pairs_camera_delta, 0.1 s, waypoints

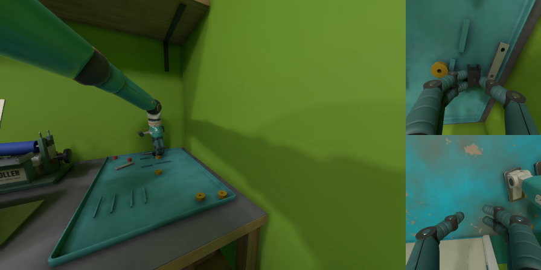R 99 776 -324, 0 98 19, -41 -17 90, 33, tips 0 -26 146, 12 24 147, -12 24 147. L -237 86 713, -4 92 39, -61 -33 72, 17, tips 0 18 145, 12 -17 147, -12 -16 147. Base. Head 46 11. Camera 1046, 0 -98 -19

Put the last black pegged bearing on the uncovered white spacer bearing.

R: position x=+0 y=+0 z=+0 rotation rx=-0.1 ry=+0.0 rz=-0.1 grip=+1 thumb thumb_x=+0 thumb_y=+0 thumb_z=+0 index index_x=+0 index_y=+0 index_z=+0 middle middle_x=+0 middle_y=+0 middle_z=+0 | L: position x=+0 y=-1 z=+0 rotation rx=+0.0 ry=-0.4 rz=-0.1 grip=-16 thumb thumb_x=+0 thumb_y=-29 thumb_z=-16 index index_x=+0 index_y=+21 index_z=-10 middle middle_x=+0 middle_y=+22 middle_z=-10 | base forward=+1 left=+0 turn_left=+0.0 | head pan=+0.0 tilt=-0.9
